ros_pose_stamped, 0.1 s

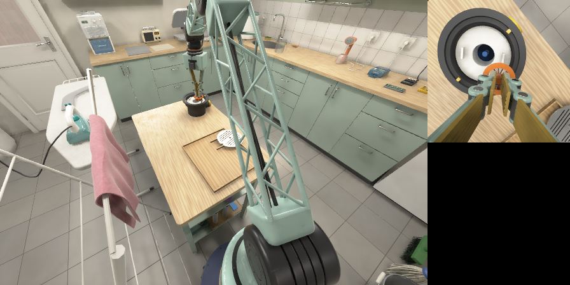R 935 -260 179, -2 0 -100, -78 -62 2, 10. Camera 49 167 687, 60 -37 -71, -53 -85 0
pose: {position: {x: 0.9354, y: -0.2597, z: 0.1789}, orientation: {x: 0.901, y: -0.434, z: -0.011, w: 0.004}}
gripper: {position: 0.0100}

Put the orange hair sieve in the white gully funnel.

pose: {position: {x: 0.9768, y: -0.2612, z: 0.1718}, orientation: {x: 0.901, y: -0.434, z: 0.001, w: 0.001}}
gripper: {position: 0.0005}
